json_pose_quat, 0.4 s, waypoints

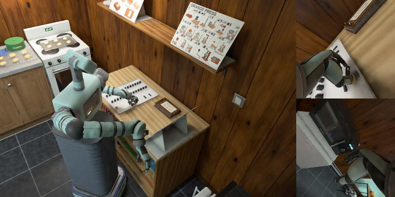R 532 -297 398, -16 -25 -96, 82 -57 1, 55, tips 13 6 105, 18 73 105, 4 74 106. L 167 505 24, 2 4 -100, -51 -86 -5, 5, tips 14 -25 90, 16 -50 92, 5 -36 59. Base. Camera 742 -889 1391, -23 72 -65, 94 33 3
{"right": {"position": [0.532, -0.297, 0.398], "rotation": [0.073, 0.876, 0.459, -0.131], "gripper": 0.055, "thumb": [0.013, 0.006, 0.105], "index": [0.018, 0.073, 0.105], "middle": [0.004, 0.074, 0.106]}, "left": {"position": [0.167, 0.505, 0.024], "rotation": [0.023, -0.963, 0.267, -0.004], "gripper": 0.005, "thumb": [0.014, -0.025, 0.090], "index": [0.016, -0.050, 0.092], "middle": [0.005, -0.036, 0.059]}, "base": [0.000, 0.000, 0.000]}

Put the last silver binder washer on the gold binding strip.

{"right": {"position": [0.533, -0.297, 0.398]}, "left": {"position": [0.194, 0.538, 0.024], "rotation": [0.024, -0.963, 0.267, -0.004], "gripper": 0.003, "thumb": [0.014, -0.026, 0.091], "index": [0.016, -0.047, 0.091]}}
